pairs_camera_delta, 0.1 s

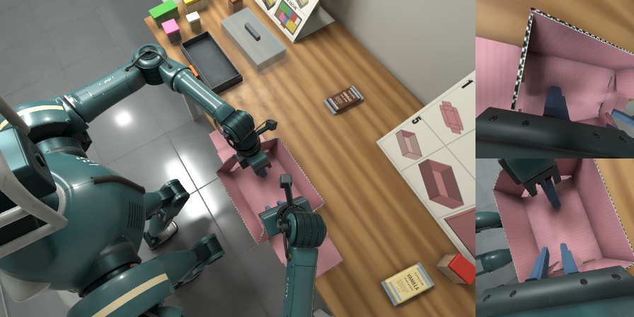R 97 129 707, -13 -1 99, 92 -37 12, 23. L 73 41 798, 34 57 75, 41 63 -66, 0. Base. Camera 1579, -5 -36 -93

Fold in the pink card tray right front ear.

R: position x=+18 y=-5 z=-7 rotation rx=+4.6 ry=-2.6 rz=-3.5 grip=+25 | L: position x=+1 y=+4 z=+12 rotation rx=+0.2 ry=-0.5 rz=+0.2 | base forward=+0 left=+0 turn_left=+0.0
